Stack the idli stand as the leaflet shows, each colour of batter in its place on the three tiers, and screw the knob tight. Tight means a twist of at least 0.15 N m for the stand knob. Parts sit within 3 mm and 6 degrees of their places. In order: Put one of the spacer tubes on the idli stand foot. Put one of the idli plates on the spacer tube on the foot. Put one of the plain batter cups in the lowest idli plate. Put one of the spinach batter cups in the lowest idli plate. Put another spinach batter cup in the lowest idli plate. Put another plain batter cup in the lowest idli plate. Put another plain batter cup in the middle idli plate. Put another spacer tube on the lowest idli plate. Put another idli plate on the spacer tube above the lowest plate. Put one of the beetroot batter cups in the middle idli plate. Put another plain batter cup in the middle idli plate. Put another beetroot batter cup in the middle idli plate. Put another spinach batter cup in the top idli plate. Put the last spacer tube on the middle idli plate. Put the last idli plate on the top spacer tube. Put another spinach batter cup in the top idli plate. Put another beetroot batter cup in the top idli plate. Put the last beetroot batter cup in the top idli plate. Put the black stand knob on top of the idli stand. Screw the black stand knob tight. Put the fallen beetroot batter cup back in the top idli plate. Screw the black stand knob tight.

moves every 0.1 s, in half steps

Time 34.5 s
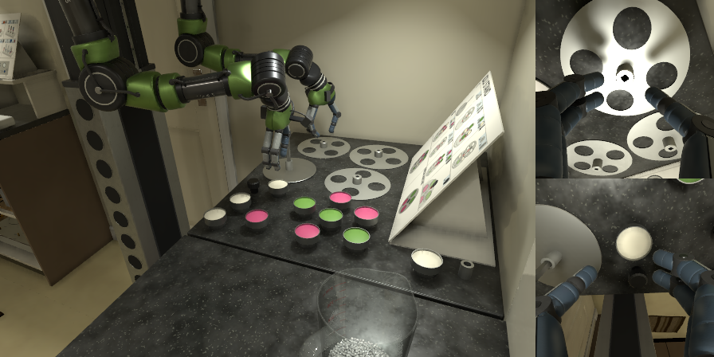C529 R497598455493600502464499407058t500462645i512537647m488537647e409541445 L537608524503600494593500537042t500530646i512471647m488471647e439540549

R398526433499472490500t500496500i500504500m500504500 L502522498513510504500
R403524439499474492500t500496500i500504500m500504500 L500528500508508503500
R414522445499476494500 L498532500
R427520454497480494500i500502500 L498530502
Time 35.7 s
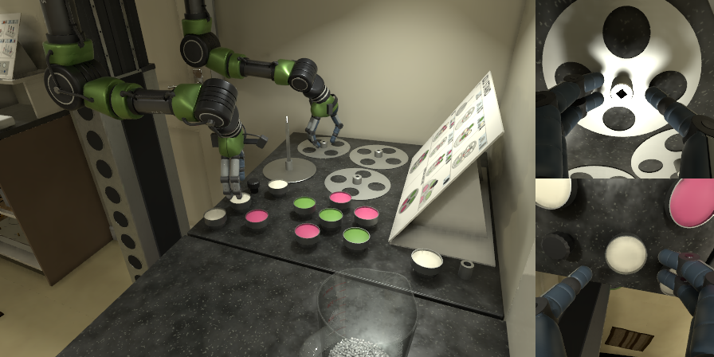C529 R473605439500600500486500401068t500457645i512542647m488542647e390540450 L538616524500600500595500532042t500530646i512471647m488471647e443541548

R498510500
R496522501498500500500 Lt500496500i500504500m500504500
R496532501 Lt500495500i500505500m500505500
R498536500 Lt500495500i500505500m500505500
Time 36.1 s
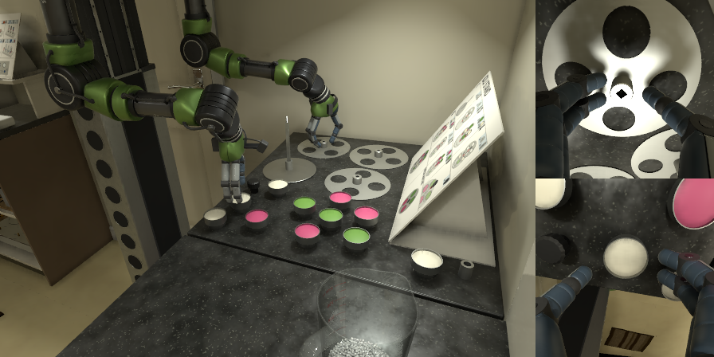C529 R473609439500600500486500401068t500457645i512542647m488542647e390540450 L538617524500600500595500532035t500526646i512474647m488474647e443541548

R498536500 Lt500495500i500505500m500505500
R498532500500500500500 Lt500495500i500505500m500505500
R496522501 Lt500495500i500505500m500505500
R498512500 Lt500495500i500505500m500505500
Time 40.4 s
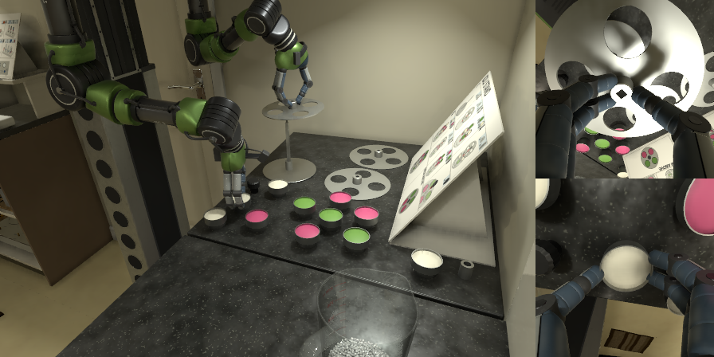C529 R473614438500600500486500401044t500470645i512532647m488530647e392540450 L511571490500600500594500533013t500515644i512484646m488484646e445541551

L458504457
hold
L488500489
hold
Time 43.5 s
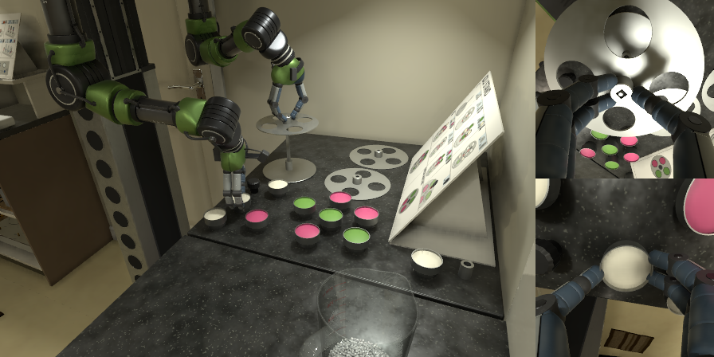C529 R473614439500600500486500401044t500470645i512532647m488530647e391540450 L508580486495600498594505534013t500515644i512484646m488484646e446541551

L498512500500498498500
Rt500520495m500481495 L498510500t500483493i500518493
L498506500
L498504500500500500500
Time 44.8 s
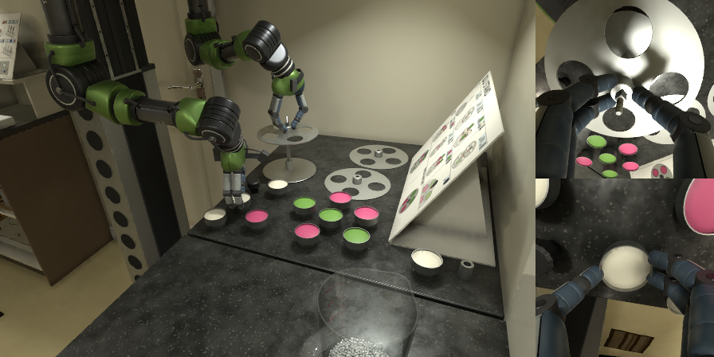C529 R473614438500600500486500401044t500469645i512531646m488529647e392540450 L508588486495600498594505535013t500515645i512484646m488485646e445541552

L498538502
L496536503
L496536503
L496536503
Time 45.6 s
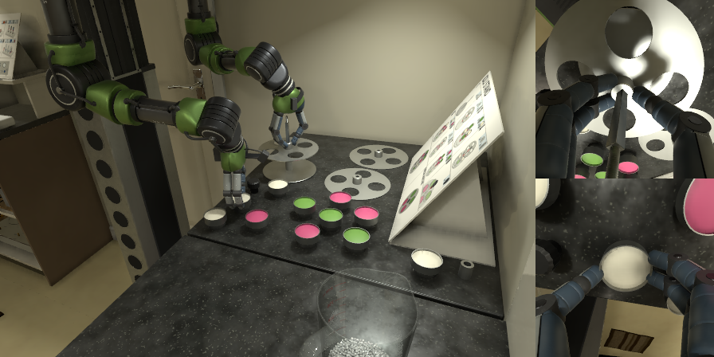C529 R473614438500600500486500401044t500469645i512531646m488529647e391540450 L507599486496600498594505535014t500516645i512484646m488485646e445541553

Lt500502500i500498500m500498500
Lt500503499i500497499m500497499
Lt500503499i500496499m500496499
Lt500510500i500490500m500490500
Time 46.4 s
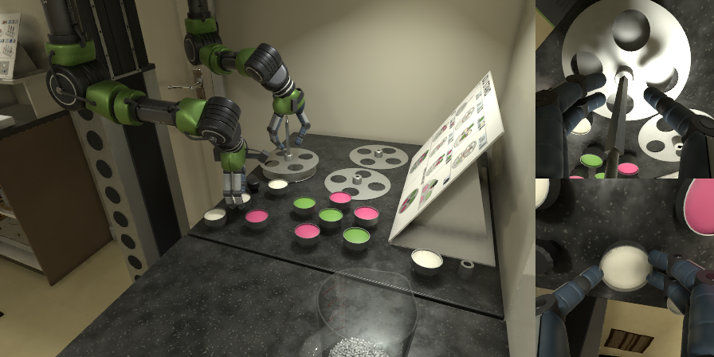C529 R473614438500600500486500401044t500469645i512531646m488529647e392540450 L508600486496600498594505535039t500529646i512473646m488473646e445541553

hold
R498484500 L495494511
R498470500 L493490519
R500456500 L488486532
R500450502 L483482541
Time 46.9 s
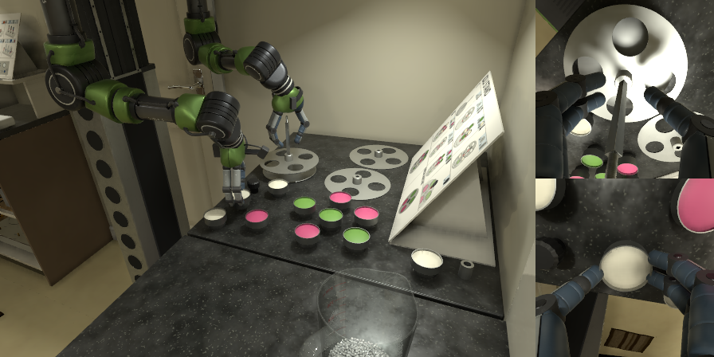C529 R473610438500600500486500401044t500469645i512531646m488529647e391540450 L507599489496600498594505534039t500529646i512473646m488473646e443540554

R500444502 L483478551
R501440504 L490474556
R502438512500502500500 L510472559502498498500
R507438523500504500500 L535472560502496498500t500499500
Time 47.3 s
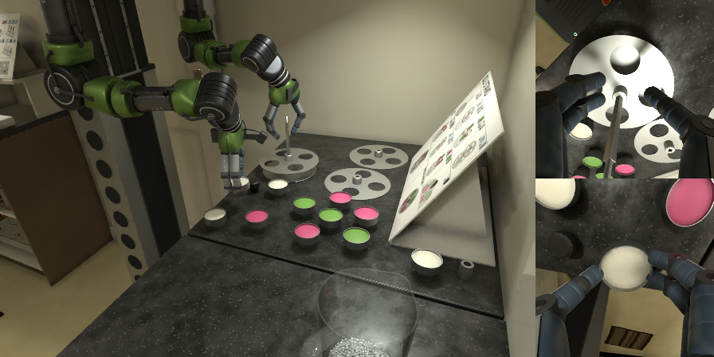C529 R474601439500600500486500401044t500469645i512531646m488529647e390540450 L505595497496600498594505535039t500529646i512473646m488473646e438539560

R514448542500508500500 L558470557502494498500
R518462560500510500500 L572470555502492498500
R525478575500512500500 L583470549503492495500
R528488587500514500500 L589474544503492495500t500499500
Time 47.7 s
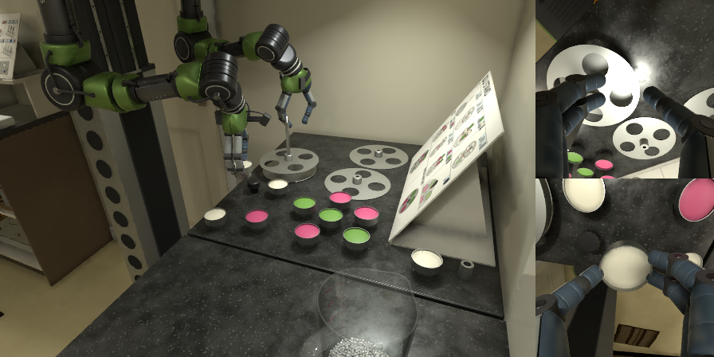C529 R477594447500600499481499402044t500469645i512531646m488529647e389540449 L516590506497600498592504538038t500528646i512473646m488473646e437539557

R531498591502516500500 L595482533t500499500i500501500m500501500
R531504593502516500500 L599488519502494498500t500500499
R533506594502516500500 L602494504502494498500t500501500
R535502594502516498500 L600500492502494498500t500501500
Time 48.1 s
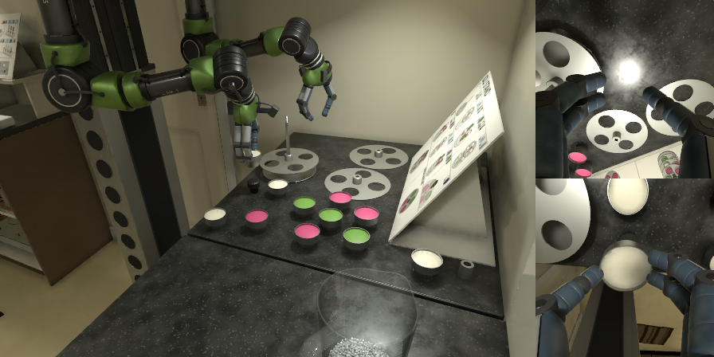C529 R482594462499600499472499404044t500469645i512531646m488529647e391540446 L533588510498600499591503542037t500528645i512473646m488473646e445541548

R537500596502516498500 L601502488502494498500
R537500594502514498500 L605504484
R535502594502514498500 L605506484500496498500t500499500
R532506588502512498500 L602508482499496496500
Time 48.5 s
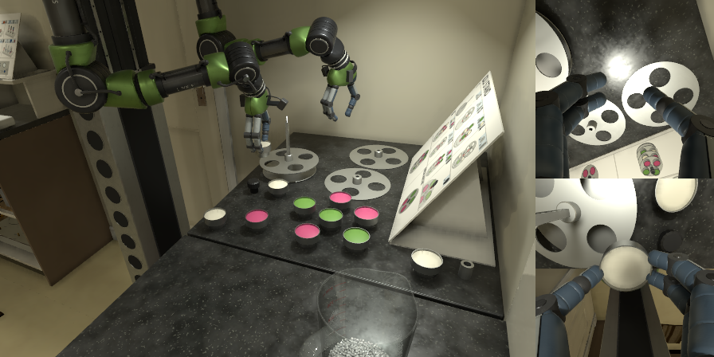C529 R489595478500600499464499407044t500469645i512531646m488529647e398541445 L550589508498600500590502544038t500528645i512473646m488473646e459540540

R531512580500510498500 L600508482499494496500
R532516570500508500500 L600506482
R533518560500508500500 L595504485502496498500
R531520552500506500500 L587502488502496498500
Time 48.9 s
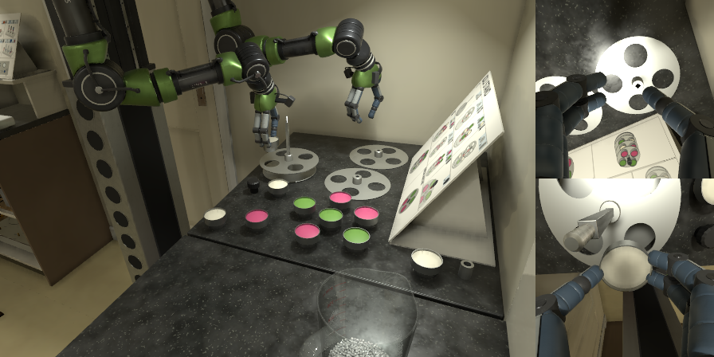C529 R494597490500600499459499409044t500469645i512531646m488529647e405541447 L567591505499600500589501546037t500527645i512473646m488473646e474537534

R532520544 L575498490
R532520542500504498500 L561496492500496498500
R527520535 L546496496
R524516529498502498500 L534498497
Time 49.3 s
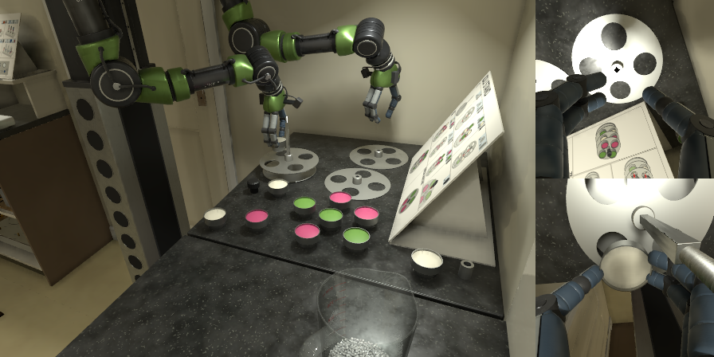C529 R500601497500600498457498410044t500469645i512531646m488529647e412540450 L579591503499600500588501548037t500527645i512473646m488473646e484533530

R515510518 L520498499
hold
R501500504
hold
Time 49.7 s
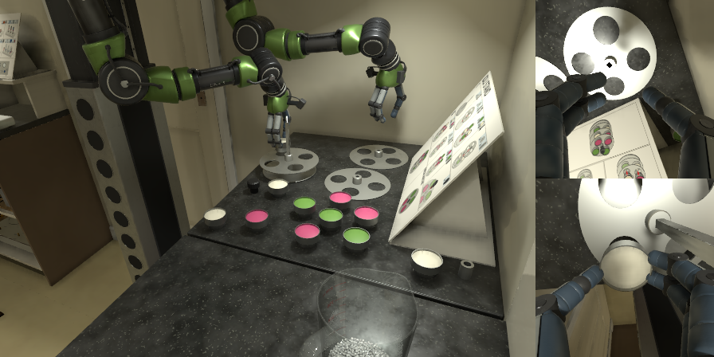C529 R502602500500600497457498410044t500469645i512531646m488529647e415540451 L582591503500600500587500549037t500527645i512473646m488473646e487532529

hold
hold
R500506498502500502500
R501514496504502501500
R501520496
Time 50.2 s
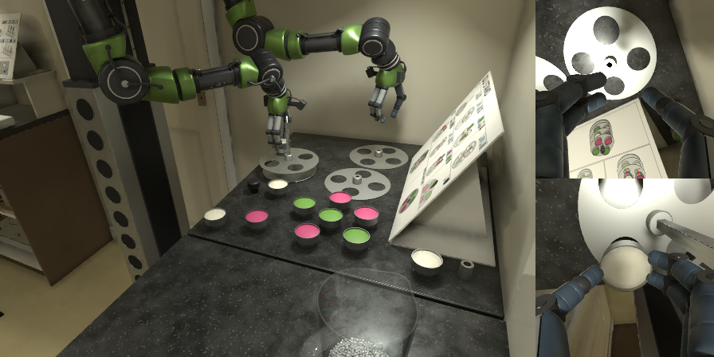C529 R502603500499600498457498410044t500469645i512531646m488529647e415540452 L582591503500600500587500549037t500527645i512473646m488473646e487532529

R500522498502500500500
R498520498
R498518500
R498516500
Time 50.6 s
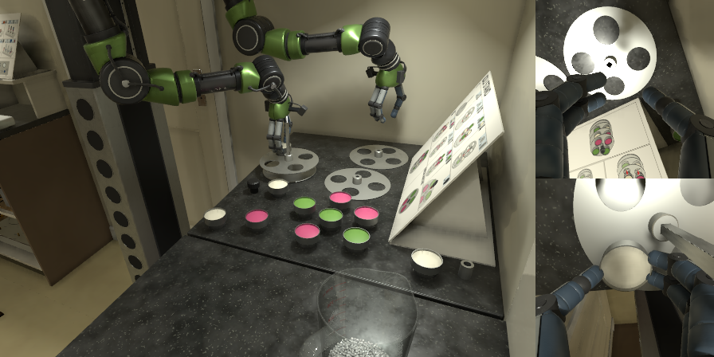C529 R503607499499600499457499410044t500469645i512531646m488529647e416540452 L582591503500600500587500549037t500527645i512473646m488473646e487532529

R498514500t500516496i500486497m500486496
Rt500505499i500495499m500495499
R498504498t500499500i500501500m500501500
Rt500498500i500502500m500502500
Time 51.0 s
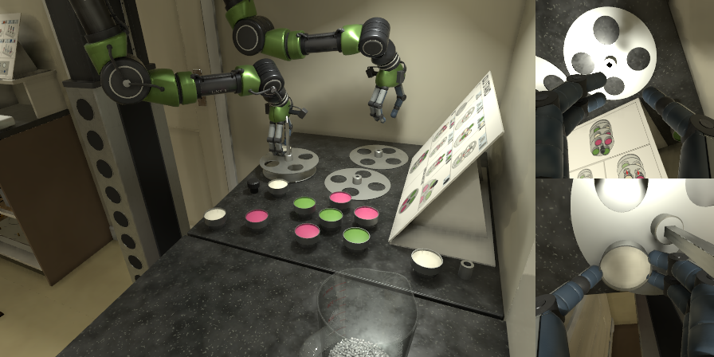C529 R503609499499600499457499410046t500468645i512532646m488530647e416540452 L582591503500600500587500549037t500527645i512473646m488473646e487532529

Rt500497500i500503500m500503500
Rt500497500i500504500m500504500
Rt500492500i500508500m500509500
Rt500494500i500505500m500507500
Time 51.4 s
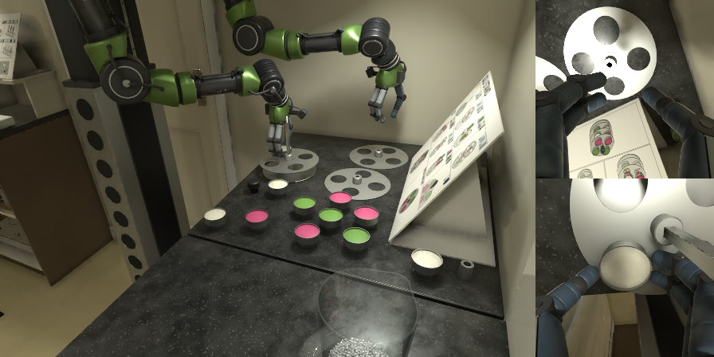C529 R503609499499600499457499410055t500464645i512536646m488535647e416540452 L582591503500600500587500549037t500527645i512473646m488473646e487532529

hold
hold
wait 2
R498486500
R498470498
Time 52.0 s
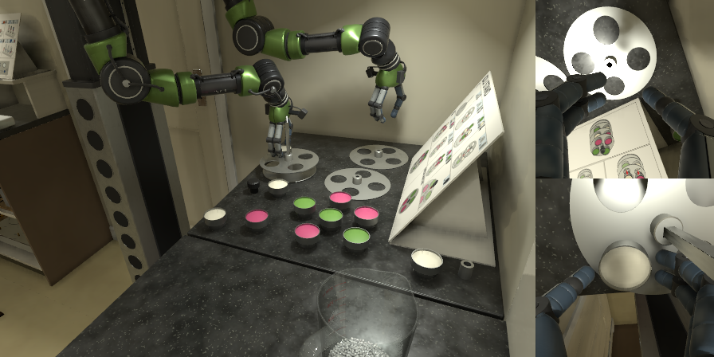C529 R503609499499600499457499410062t500460645i512539646m488539647e416540452 L582591503500600500587500549037t500527645i512473646m488473646e487532529

R498454498
R493444493i500501500
R478450473
R461462449500498500500t500499500m500501500
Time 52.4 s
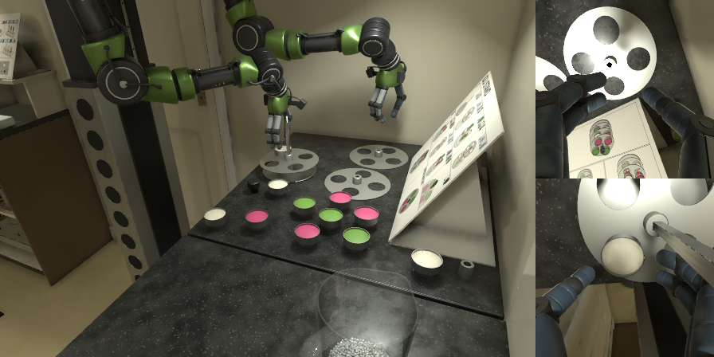C529 R502601498500600499457499410063t500460645i512539646m488539647e414540451 L582591503500600500587500549037t500527645i512473646m488473646e487532529

R445476423500496500500
R440486403502494500500i500501500
R454496387502494500500m500501500
R477502376500492500500
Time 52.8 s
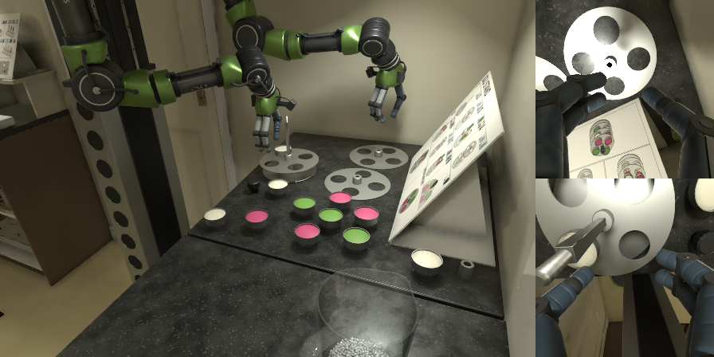C529 R494598483500600500459500409064t500459645i512540646m488540647e402541446 L581591503500600500587500549037t500527645i512473646m488473646e487532529

R505506376500492500500
R528508381498490500500t500499500i500501500m500501500
R540510383498490500500
R547508385498490500500
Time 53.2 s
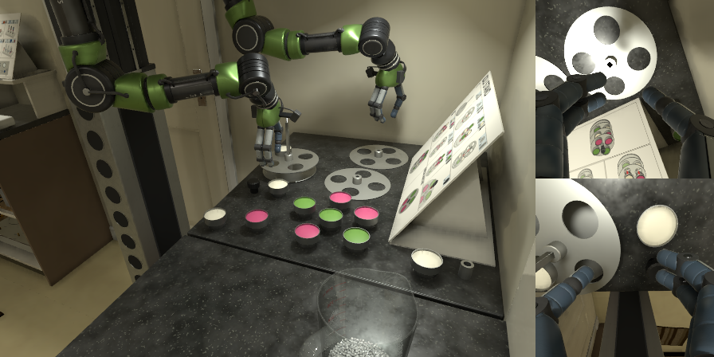C529 R496599463500600501464501407065t500458645i512541646m488540647e404541446 L581591503500600500587500549037t500527645i512473646m488473646e487532529

R547510385498492500500
R549510386498492500500m500501500
R551512386498492498500
R553516388500490498500
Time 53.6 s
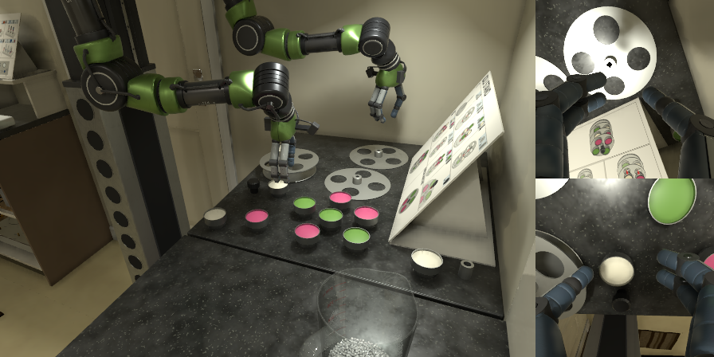C529 R505601445500600500468500405066t500458645i512541646m488541647e414540444 L582591503500600500587500549037t500527645i512473646m488473646e487532529

R549526402500492500500
R542536422498494500500 L498500500
R526542452498496500500
R513544474
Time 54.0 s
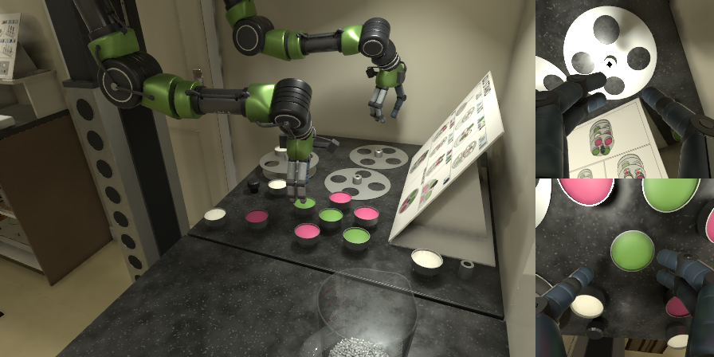C529 R512607430500600501472500404066t500458645i512541646m488541647e426538439 L582591503500600500587500549037t500527645i512473646m488473646e487532529

R503542492
R499536496
R498524498
hold
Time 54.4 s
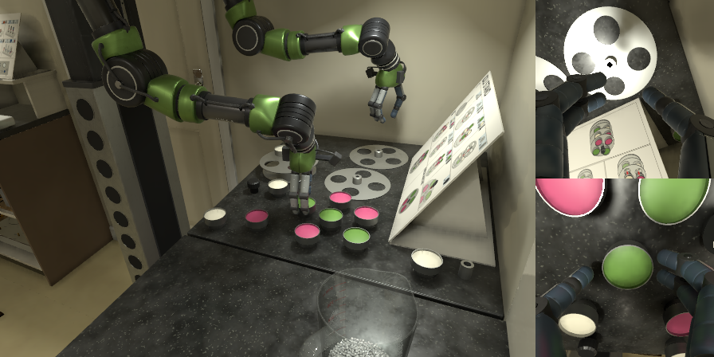C529 R513613429500600500473500404066t500458645i512541646m488541647e428537438 L581591503500600500587500549037t500527645i512473646m488473646e487532529

hold
Rt500504500i500496500m500496500
Rt500505500i500495500m500495500
Rt500505500i500495500m500495500
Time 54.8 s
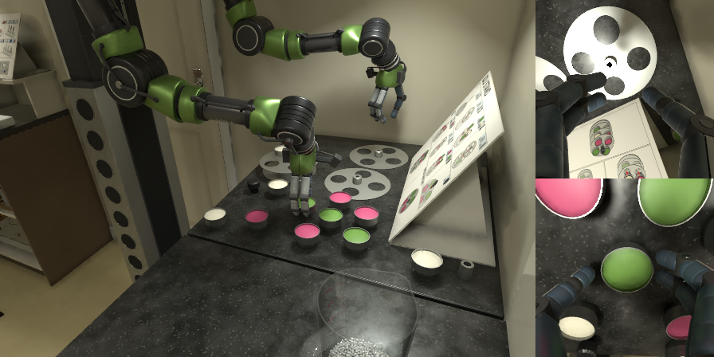C529 R513614429500600500473500404061t500461645i512538646m488539647e428537438 L582591503500600500587500549037t500527645i512473646m488473646e487532529

Rt500505500i500495500m500495500
Rt500505500i500495500m500495500
Rt500505500i500495500m500495500
Rt500505500i500495500m500495500
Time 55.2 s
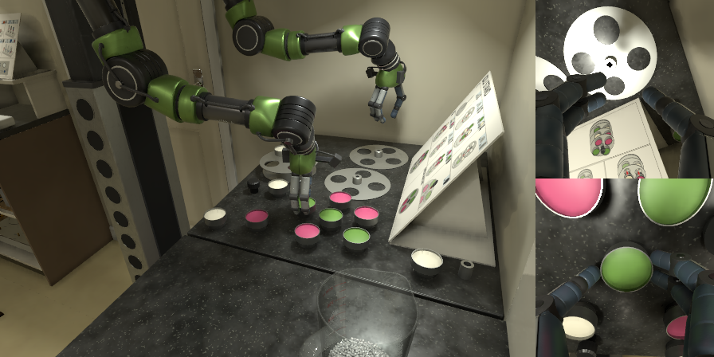C529 R513614429500600500473500404050t500467645i512533646m488533647e428537438 L581591503500600500587500549037t500527645i512473646m488473646e487532529

Rt500505500i500495500m500495500
Rt500501500i500499500m500499500
Rt500505499i500496499m500496499
Rt500510497i500492498m500492498
Rt500514497i500490498m500489498
Rt500513497i500490498m500490498
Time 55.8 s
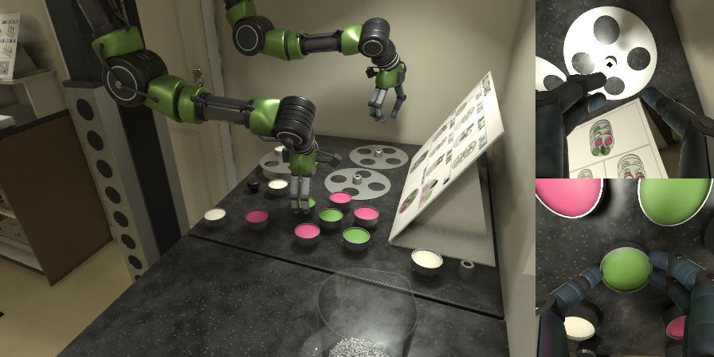C529 R513614429500600500473500404045t500469645i512532646m488531647e428537438 L582591503500600500587500549037t500527645i512473646m488473646e487532529

Ri500489498m500489498
hold
R498492500
R496480501
R498466500
R500452498
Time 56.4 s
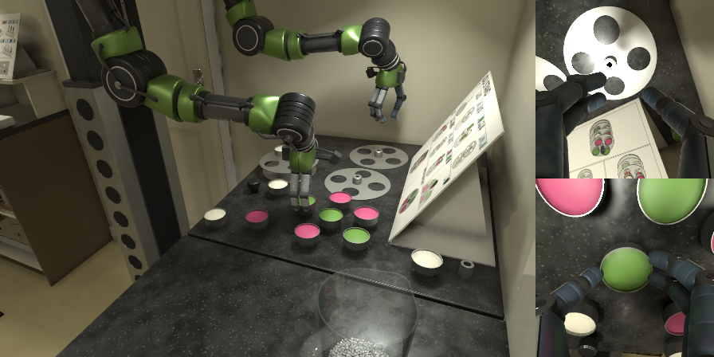C529 R513611429500600500473500404045t500469645i512531646m488531647e427537438 L582591503500600500587500549037t500527645i512473646m488473646e487532529

R498442500
R491434509500498500500
R480440529500496500500
R467452553500492500500
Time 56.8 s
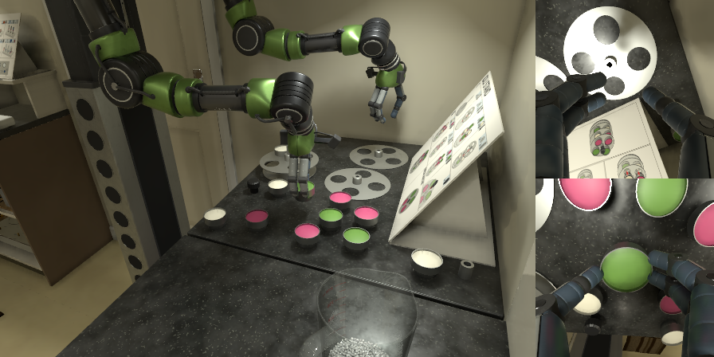C529 R512602430500600500473500404045t500469645i512531646m488531647e425538439 L582591503500600500587500549037t500527645i512473646m488473646e487532529

R454470575500490500500
R445484586500488500500
R440492593500488500500
R443496597500488500500
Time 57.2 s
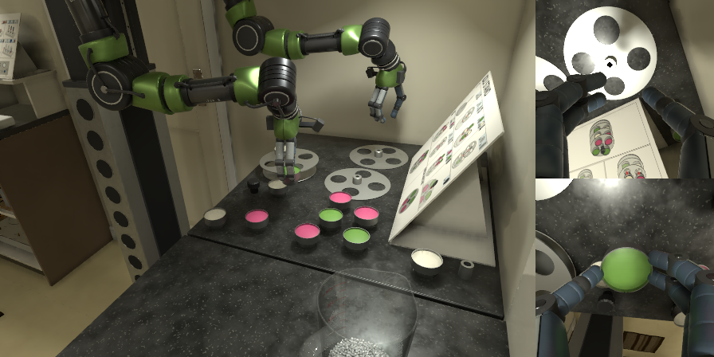C529 R504598443500600499479500402045t500469645i512531646m488531647e415540443 L581591503500600500587500549037t500527645i512473646m488473646e487532529

R445494596502488500500
R447494596502488502500
R451494596502488500500
R457498597500488500500
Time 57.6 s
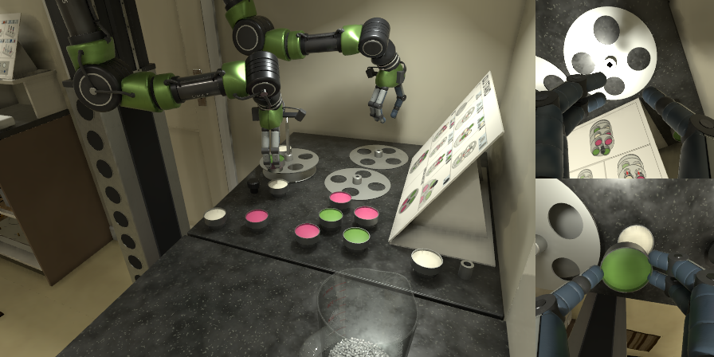C529 R496597459500600500486500401045t500469645i512531646m488531647e407541446 L582591503500600500587500549037t500527645i512473646m488473646e487532529

R471504597500490500500
R489506596500492500500
R504508588500494500500
R510512575502494500500
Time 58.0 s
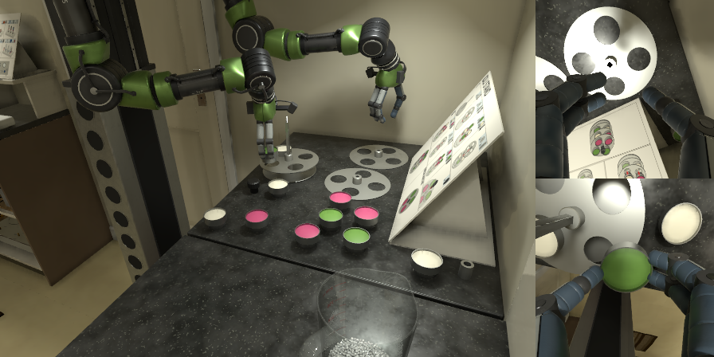C529 R493598475500600499491499400045t500469645i512531646m488531647e406541446 L581591503500600500587500549037t500527645i512473646m488473646e487532529

R508516555
R505520536
R500518518
hold
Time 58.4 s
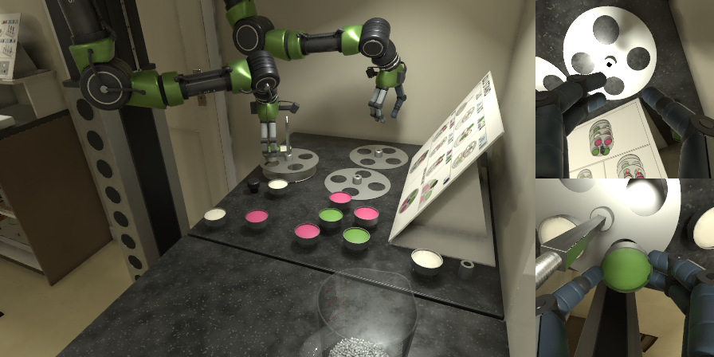C529 R495601482500600499493499400045t500469645i512531646m488531647e408541447 L582591503500600500587500549037t500527645i512473646m488473646e487532529

hold
hold
hold
R496506501498500498500
R496512501
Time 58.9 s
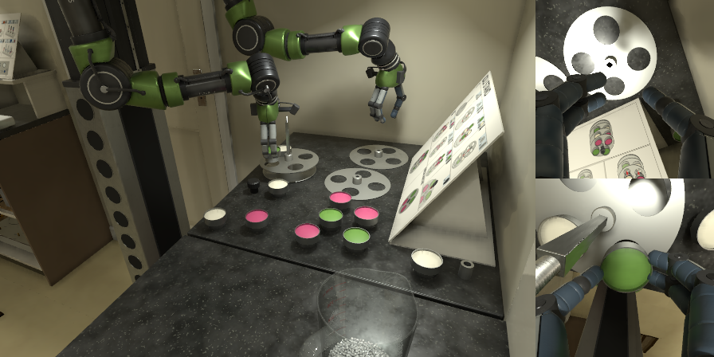C529 R494602483500600500493500400045t500469645i512531646m488531647e408541447 L582591503500600500587500549037t500527645i512473646m488473646e487532529

R496516501
R498518498
R500518498
R500518498
